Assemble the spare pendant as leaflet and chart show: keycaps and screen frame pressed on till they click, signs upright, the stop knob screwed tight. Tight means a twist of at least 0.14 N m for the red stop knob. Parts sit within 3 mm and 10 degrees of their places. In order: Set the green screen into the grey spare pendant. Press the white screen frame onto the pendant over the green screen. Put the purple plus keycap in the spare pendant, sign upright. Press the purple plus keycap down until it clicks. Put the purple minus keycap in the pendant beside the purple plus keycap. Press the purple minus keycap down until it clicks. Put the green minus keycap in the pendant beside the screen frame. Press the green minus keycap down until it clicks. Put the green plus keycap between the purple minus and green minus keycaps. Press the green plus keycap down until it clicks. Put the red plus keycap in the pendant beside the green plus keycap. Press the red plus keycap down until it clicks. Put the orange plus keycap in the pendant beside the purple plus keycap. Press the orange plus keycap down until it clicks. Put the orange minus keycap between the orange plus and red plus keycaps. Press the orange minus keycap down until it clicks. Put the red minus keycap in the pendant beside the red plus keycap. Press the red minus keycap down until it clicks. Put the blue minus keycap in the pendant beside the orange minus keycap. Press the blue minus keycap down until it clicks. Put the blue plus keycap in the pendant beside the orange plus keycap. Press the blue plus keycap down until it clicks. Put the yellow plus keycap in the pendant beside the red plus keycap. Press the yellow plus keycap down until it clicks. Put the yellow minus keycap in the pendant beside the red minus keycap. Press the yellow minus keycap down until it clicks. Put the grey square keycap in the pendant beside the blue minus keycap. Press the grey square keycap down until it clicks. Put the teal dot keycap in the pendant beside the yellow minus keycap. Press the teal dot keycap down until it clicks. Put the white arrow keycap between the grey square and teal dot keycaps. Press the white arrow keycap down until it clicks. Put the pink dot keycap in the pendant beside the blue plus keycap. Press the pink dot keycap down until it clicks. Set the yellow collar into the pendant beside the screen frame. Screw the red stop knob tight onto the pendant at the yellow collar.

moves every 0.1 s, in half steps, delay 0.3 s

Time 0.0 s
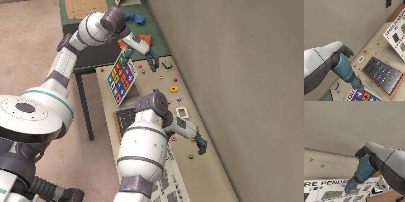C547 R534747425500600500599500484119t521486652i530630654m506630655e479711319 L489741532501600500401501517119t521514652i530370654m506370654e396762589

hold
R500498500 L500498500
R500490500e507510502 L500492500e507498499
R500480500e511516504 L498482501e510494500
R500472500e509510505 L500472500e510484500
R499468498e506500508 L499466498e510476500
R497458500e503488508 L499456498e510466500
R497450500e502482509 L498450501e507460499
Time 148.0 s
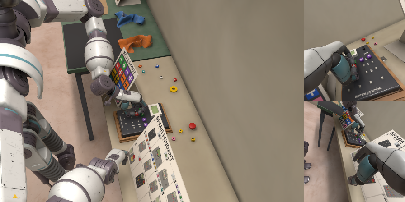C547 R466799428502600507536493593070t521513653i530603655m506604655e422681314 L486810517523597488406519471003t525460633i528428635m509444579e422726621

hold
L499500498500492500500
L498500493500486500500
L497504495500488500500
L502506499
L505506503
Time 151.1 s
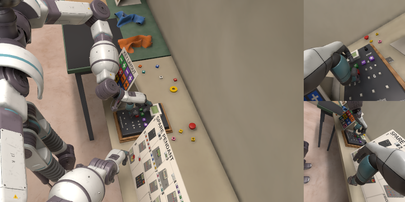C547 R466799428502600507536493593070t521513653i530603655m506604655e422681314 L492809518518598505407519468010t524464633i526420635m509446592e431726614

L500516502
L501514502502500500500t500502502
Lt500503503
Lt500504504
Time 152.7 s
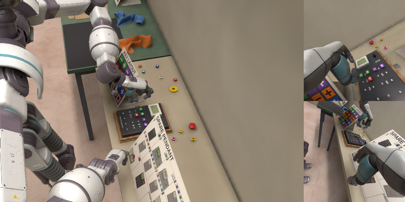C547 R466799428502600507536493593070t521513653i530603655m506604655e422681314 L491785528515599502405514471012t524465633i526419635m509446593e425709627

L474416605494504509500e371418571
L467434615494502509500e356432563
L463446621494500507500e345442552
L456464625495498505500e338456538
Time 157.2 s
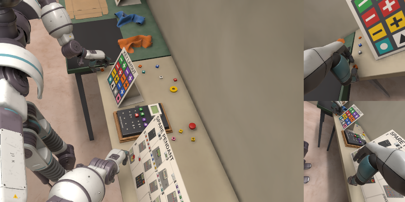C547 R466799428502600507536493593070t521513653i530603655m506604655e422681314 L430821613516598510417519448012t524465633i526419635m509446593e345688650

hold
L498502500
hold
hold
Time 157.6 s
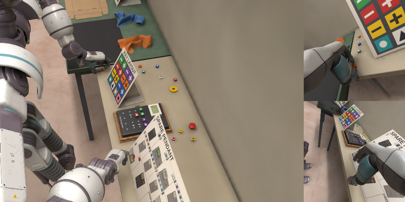C547 R466799428502600507536493593070t521513653i530603655m506604655e422681314 L430822613516598510417519448012t524465633i526419635m509446593e346689650

L501498502i500502500
L501496502t500497500i500505500
L501496502
Lt500496500i501505500
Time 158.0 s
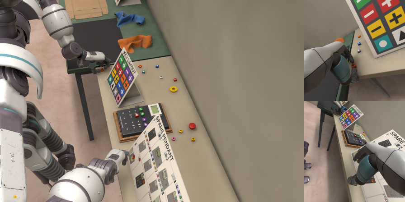C547 R466799428502600507536493593070t521513653i530603655m506604655e422681314 L430822613516598510417519448012t524465633i526419635m509446593e346689650

Li501505500
Li501505500
Lt500497500i500505500
Lt500500499i500501500
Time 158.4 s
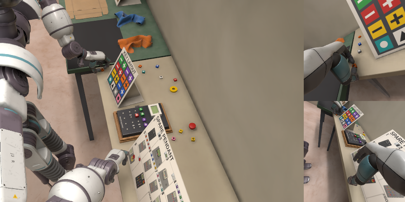C547 R466799428502600507536493593070t521513653i530603655m506604655e422681314 L430822614516598510417519448005t524461633i527425635m509446593e346688650

Lt501497498i501504498m500500498
Lt501493497i501507496m500501496
Lt501491496i501508495
Lt501490496i501509495m500500496
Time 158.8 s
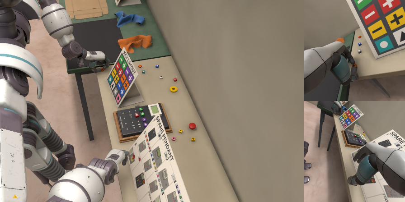C547 R466799428502600507536493593070t521513653i530603655m506604655e422681314 L430822614516598510417519448003t524461633i527428635m509446592e346688650

Li502509496m500500496
L500494500m500500496
L500488500m500500496
L500480498500502500500
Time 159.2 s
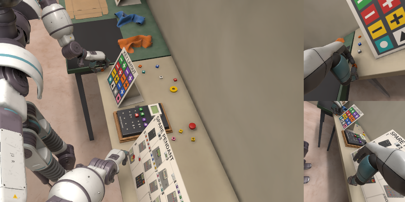C547 R466799428502600507536493593070t521513653i530603655m506604655e422681314 L430822614516598510417519448003t524460633i527428635m509446587e346688650

L498472491498506500500m500500496
L496456468497522503500
L490442442494538507500
L492440418494552509500m500499498
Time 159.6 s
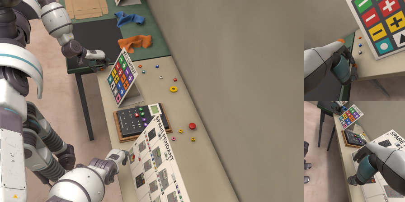C547 R466799428502600507536493593070t521513653i530603655m506604655e422681314 L430818613516598510416519449002t524460633i528428635m509446583e343686649

L495448404494558509500
L507458392493558511500
L518466387494554509500t502490496m500498499
L530472382494548507500
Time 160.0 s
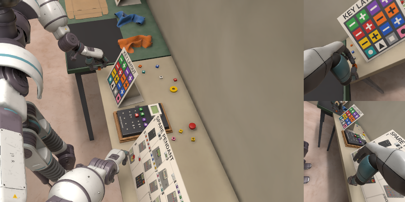C547 R466799428502600507536493593070t521513653i530603655m506604655e422681314 L428808600513599504404513474003t524460633i528428635m509446580e334680648

L539476380495540505500
L549480380495532503500
L556484382496524501500
L564490384496514499500e628564501
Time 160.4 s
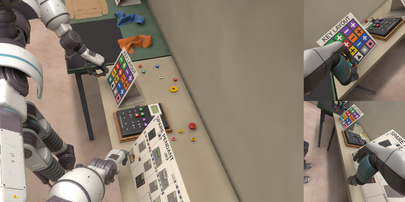C547 R466799428502600507536493593070t521513653i530603655m506604655e422681314 L433801574507600497401507512004t524460633i528428636m509444579e340683649

L570494388e642568492
L577498391499500498500e647574479
L580500394499492496500e645580464
L583506399500484494500e645588450
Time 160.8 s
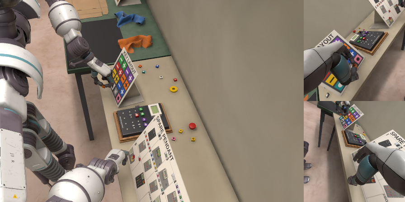C547 R465799428502600507536493593070t521513653i530603655m506604655e422681314 L444799553506600494403507523004t524460633i528428636m509444579e357692650

L585508402502476492500e642592435
L588512405502470490500e638598417
L591514408505464489500e630600401
L590522413505460489500e620600390
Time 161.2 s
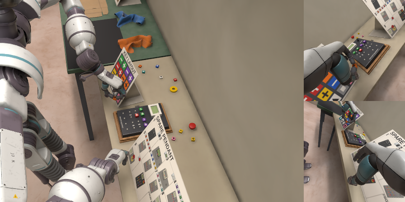C547 R466799428502600507536493593070t521513653i530603655m506604655e423681315 L463800529509599495401510513004t524460633i528428636m509444579e395713640

L586522419506460491500e606594382
L572526434506464491500e580578394
L553526452506472493500e557558413
L531522475503482495500
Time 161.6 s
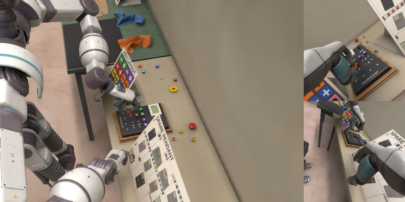C547 R466799428502600507536493593070t521513653i530603655m506604655e422681314 L482803511516599500402515488004t524460633i528428636m509444579e420732619

L513516491
hold
L500504502
hold
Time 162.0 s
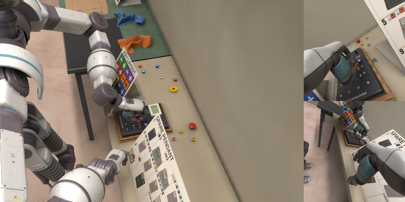C547 R466799428502600507536493593070t521513653i530603655m506604655e422681314 L489807504518598505405519474004t524460633i528428636m509444579e428741606

hold
hold
L500500500
hold
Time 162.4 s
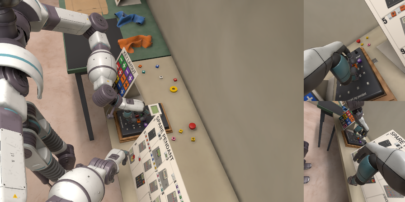C547 R466799428502600507536493593070t521513653i530603655m506604655e422681314 L489808505519598505405519475004t524460633i528428636m509444579e427741606

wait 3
L502502484500492500500
L503504472500486500500
L502504468502486500500
L504502476502490500500
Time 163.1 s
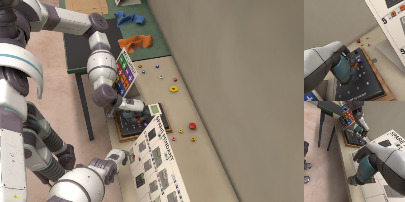C547 R466799428502600507536493593070t521513653i530603655m506604655e422681314 L490808504519598505406519473004t524460633i528428636m509444579e428742605

L501506488
L500510498e503500495
L501510502e502496500
L505506503e501498502
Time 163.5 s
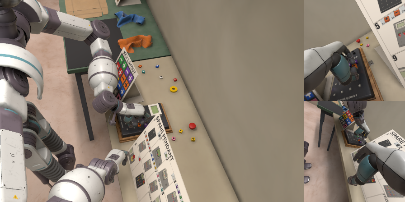C547 R466799428502600507536493593070t521513653i530603655m506604655e422681314 L490808499518598507408519466004t524460633i528428636m509444579e430746598

L503508503e500502502
L505508503e500500502
L506506501
L502506500
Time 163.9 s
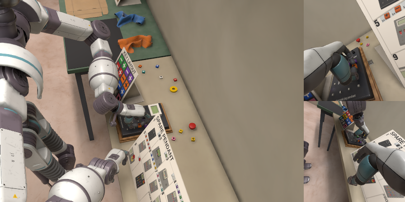C547 R466799428502600507536493593070t521513653i530603655m506604655e422681315 L491811499517598507408519466004t524460633i528428636m509444579e430746598

L500506502
hold
hold
hold
